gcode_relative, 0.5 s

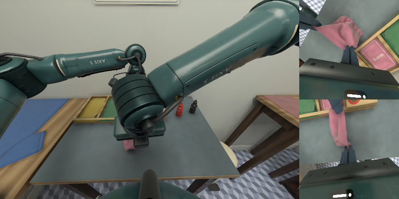R 299 27 111, 34 4 -94, 13 -99 0, 2. L 413 48 112, -21 0 -98, 82 54 -18, 2. Base. Head 0 37. Camera 116 0 396, 80 0 -60, 0 -100 0

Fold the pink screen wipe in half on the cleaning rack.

T1 G91 G1 X4.3 Y-15.7 Z22.5 A0.0 B0.6 C1.1 S0.0
T2 G91 G1 X-0.4 Y-12.3 Z13.1 A-0.6 B0.1 C-0.9 S0.9
